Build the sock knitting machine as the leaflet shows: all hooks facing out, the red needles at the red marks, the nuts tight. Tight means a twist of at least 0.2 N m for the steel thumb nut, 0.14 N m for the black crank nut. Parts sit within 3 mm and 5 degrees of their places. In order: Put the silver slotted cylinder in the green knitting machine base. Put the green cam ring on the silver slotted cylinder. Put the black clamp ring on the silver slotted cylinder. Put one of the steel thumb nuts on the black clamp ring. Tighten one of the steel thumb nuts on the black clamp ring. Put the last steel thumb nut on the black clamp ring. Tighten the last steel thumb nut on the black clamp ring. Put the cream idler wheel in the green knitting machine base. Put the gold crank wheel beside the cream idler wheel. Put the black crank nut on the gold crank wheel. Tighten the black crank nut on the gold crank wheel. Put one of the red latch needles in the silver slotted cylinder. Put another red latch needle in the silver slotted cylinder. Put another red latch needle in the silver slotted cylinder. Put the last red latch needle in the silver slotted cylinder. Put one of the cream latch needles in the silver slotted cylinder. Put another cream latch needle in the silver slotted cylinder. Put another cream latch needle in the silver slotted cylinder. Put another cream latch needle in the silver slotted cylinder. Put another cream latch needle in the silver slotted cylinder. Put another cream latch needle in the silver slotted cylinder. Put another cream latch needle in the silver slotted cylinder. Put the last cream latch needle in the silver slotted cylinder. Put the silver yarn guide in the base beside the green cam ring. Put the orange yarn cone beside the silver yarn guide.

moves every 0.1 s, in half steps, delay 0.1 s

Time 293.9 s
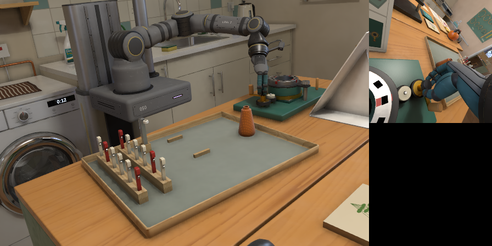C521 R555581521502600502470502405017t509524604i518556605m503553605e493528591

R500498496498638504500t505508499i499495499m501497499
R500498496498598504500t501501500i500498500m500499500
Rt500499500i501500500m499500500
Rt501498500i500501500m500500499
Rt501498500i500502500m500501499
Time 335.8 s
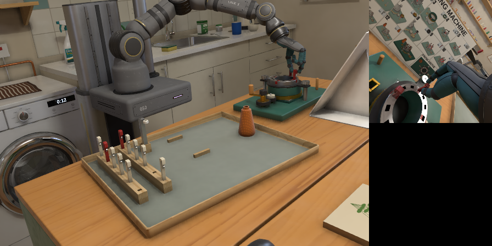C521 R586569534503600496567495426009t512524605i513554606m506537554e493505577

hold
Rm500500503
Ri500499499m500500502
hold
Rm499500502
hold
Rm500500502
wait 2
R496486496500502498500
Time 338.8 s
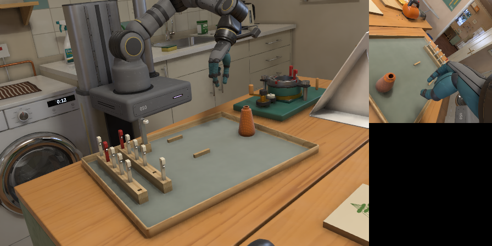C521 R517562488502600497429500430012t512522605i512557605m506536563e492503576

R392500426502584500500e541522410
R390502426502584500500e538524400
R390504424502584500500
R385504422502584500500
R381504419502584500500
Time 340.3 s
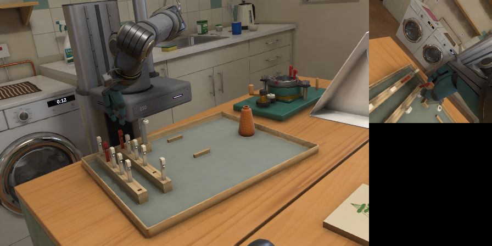C521 R449568442500600500433500574012t512522605i512557605m506536563e481520502

R475538481
hold
hold
hold
hold
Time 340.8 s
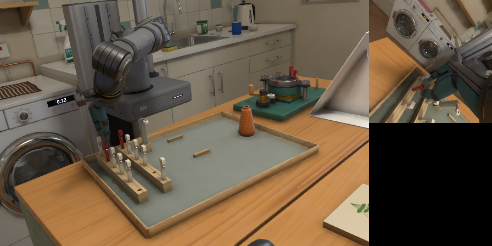C521 R442575438500600500442500582012t512522605i512557605m506536563e473525495

R498514498498502500500
R498524496
R498532496
R498532498500502500500
R498524498
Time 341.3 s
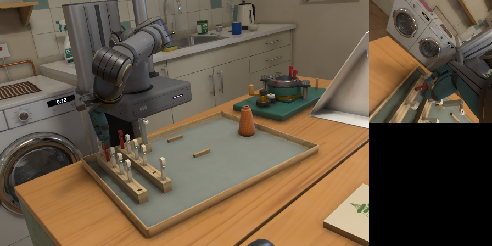C521 R442578437500600500443500582012t512522605i512557605m506536563e473526495

hold
hold
Rt500503500i500498500
Rt500506500i500496500
Ri500496500
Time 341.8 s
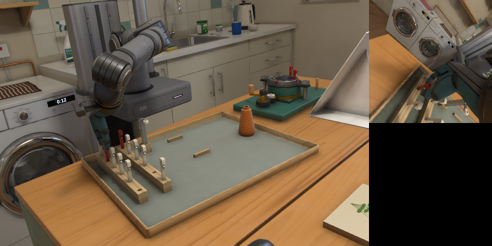C521 R441580437500600500444500583011t512523605i513557605m506536563e472528494

Rt500505500i500496500
Rt500505500i500496500
Rt500505500i500496500
Rt500505500i500495500
Rt500502499i500498499
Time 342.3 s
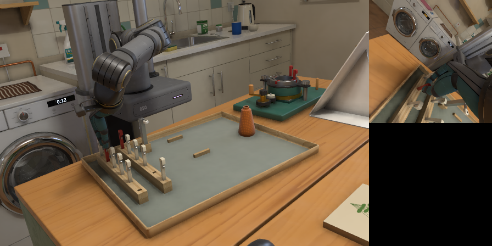C521 R441580437500600500444500583002t512530605i513552606m506536563e472528494

Rt501506498i501494498m500500498
Rt502510496i502490496m500500497
Rt502511496
Ri501491497m500500497
Rt499503499i500496499m500500497
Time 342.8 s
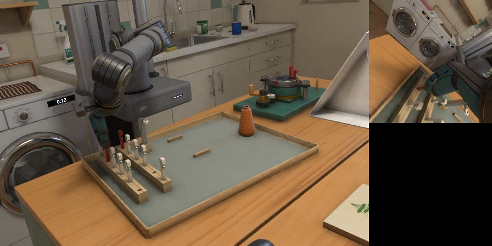C521 R441580437500600500444500583000t515536603i514546603m506536560e472528494

Rt499499501i500501501
Rt498496502i499504502m500500504
Rt498500501i500500501
Rt498502501i500498501
Rt498495500i499504500
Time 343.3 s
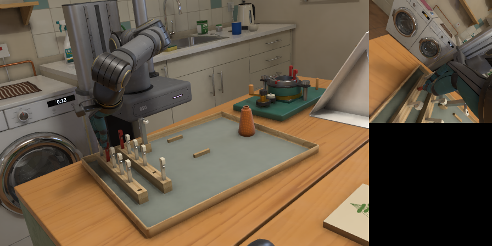C521 R441580437500600500444500583000t514534604i514546605m506536562e472528494

Rt499486500i499512500
Rt499482499i499515499
Rt499487500i499515500
Rt500496500i499510500
R500502500t500501500i500500501
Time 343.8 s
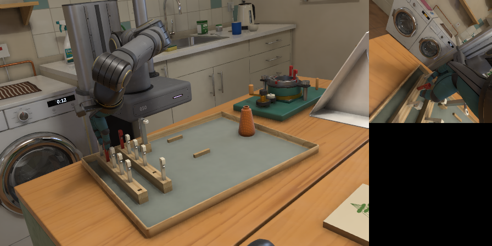C521 R441580437500600500444500583017t513519604i513561605m506536562e472528494

Ri500496500
Ri500495500
Rt500501500
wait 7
R500502502
hold
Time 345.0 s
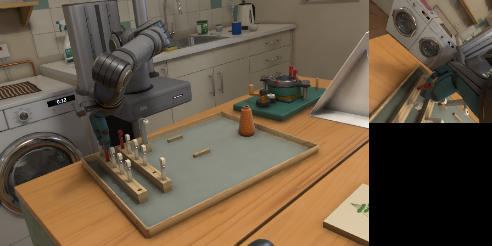C521 R441580437500600500444500583014t513521604i513558605m506536562e472528494

hold
hold
R502502502
R502500506502502500500
hold
hold
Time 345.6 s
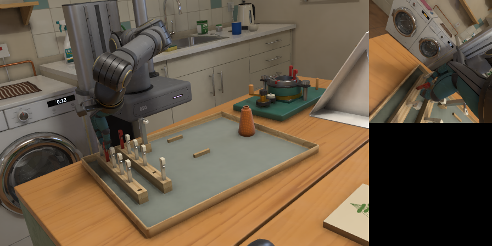C521 R442580438500600500444500583014t513521604i513558605m506536562e473527495

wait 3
Rt500504500i500496500
hold
Rt500504500i500496500
Rt500504500i501496500
Ri501496500
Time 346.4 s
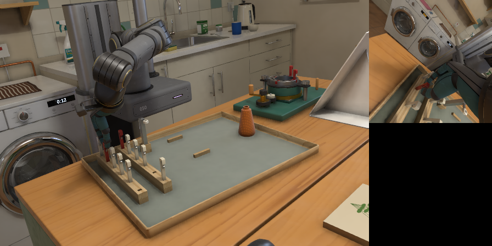C521 R442580438500600500444499583008t513525604i513555605m506536562e473527495

Rt500504500i501496500
Rt500504500i500496500
Rt500504500i500496500
Rt500501499i500498499
Rt501505498i501494498m500500499
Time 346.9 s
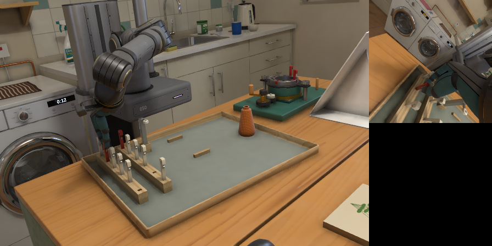C521 R442580438500600500444499583002t513529605i513550606m506536562e473527495

Rt501509496i502491496m500500497
Rt501510497
Ri501491497m500500497
Rm500500497
hold
